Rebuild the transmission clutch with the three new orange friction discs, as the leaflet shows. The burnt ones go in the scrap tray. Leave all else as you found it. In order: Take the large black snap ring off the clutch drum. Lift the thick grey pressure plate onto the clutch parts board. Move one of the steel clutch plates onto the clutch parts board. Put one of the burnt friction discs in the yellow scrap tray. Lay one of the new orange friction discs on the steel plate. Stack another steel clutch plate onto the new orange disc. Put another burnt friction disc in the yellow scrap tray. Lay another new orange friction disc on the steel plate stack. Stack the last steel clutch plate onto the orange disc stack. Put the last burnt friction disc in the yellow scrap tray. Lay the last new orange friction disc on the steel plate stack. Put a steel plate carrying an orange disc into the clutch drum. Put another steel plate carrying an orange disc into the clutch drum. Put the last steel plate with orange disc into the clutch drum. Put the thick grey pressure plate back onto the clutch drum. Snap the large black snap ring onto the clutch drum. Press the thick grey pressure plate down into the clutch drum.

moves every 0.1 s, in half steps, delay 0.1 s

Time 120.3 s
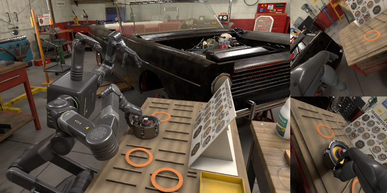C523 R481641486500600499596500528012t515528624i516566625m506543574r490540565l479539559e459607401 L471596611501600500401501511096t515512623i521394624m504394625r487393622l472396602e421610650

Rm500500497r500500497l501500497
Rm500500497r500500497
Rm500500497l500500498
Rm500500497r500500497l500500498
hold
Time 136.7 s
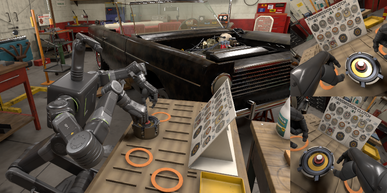C523 R490629472506597524598499480011t515528625i516565626m506543574r490540566l479539559e447606390 L501627511494596473403501525014t515475624i515436626m506456574r490460566l479461559e485604606

R506522499 L496528491t500497500i500499500m500500501r501500500l500500501
R503526505 L496528491r500500501l500500501
R501522506500500500500 L497522493r500500501l500500501
R499512504 L497514497
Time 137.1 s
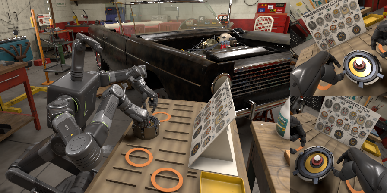C523 R491634471507596526597500476011t515528625i516565626m506543574r490540566l479539559e446608390 L501633510494596473403501525011t515472624i516435626m506456575r490460566l479461560e486607605

R499504504
R498500502 L498502502
hold
hold
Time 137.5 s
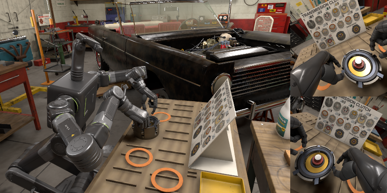C523 R491635472507596526597500476011t515528625i516565626m506543574r490540566l479539559e446609390 L501634509494596473403501525011t515472625i516435626m506456575r490460566l478461560e486608605

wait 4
R499498504
hold
hold
R498496500
hold
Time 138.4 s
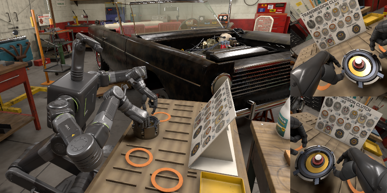C523 R492635472507596526597500476011t515528625i516565626m506543574r490540566l479539559e446609390 L501634509494596473403501525011t515472625i516435626m506456575r490460566l478461560e486608605

hold
R498500502
R498502500 L498500502
R498504500 L496502501
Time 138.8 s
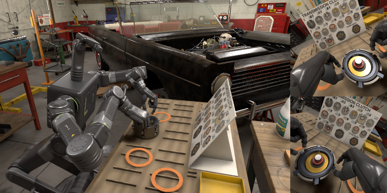C523 R491635472507596526597500476011t515528625i516565626m506543574r490540566l479539559e446609390 L501634509494596473403501525011t515472625i516435626m506456575r490460566l478461560e486608605

R498504500 L496506501
R498506502 L498506502500498500500
R498506502 L498506502
R498506502 L498506502
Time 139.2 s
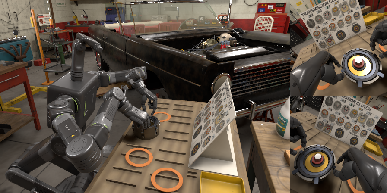C523 R491636472507596526597500476011t515528625i516565626m506543574r490540566l479539559e446609390 L500636509494596473403501524011t515472625i516435626m506456575r490460566l478461560e486609605

R498506500 L498508502
R498506500 L498508502
R498508502 L498508502
R500508502 L498506502
